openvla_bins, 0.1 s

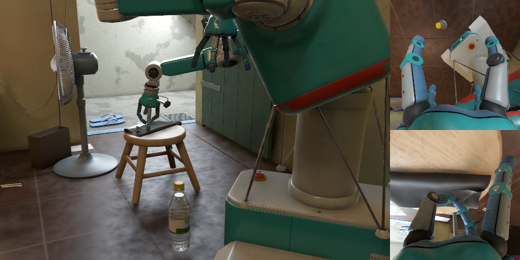R -198 -31 1478, -19 92 34, -96 -11 -24, 0, tips 0 -8 120, 91 0 113, 0 4 118, -93 0 112. L 67 -172 966, 0 96 28, 33 -27 91, 126, tips 0 73 123, 73 0 123, 0 -73 123, -73 0 123. Camera 670, 1 -96 -28

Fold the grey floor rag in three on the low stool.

129 128 129 128 127 123 21 128 125 130 130 128 126 128 134 131 128 128 128 128 128 128 128 128 128 255 128 128 128 128 128 128 128 128 128 128 128 128
